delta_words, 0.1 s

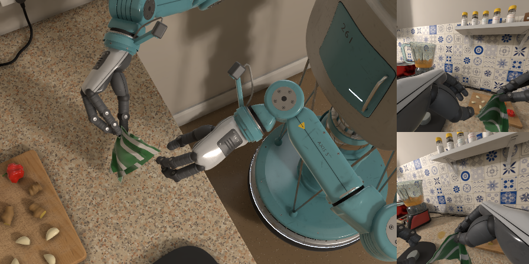R -103 961 479, 31 61 -73, -86 -14 -49, 0, tips 14 38 125, 21 50 126, 5 51 126. L -9 967 430, -77 63 13, 35 25 90, 26, tips 15 -26 125, 21 -67 126, 4 -67 125. Camera 2094, 4 90 44, 100 -4 0

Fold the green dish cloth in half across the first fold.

R right 0t503518494i499488495m500496498 L left 2 down 9 away 12 tipaway 1 ccw 5 tipleft 4t500500500
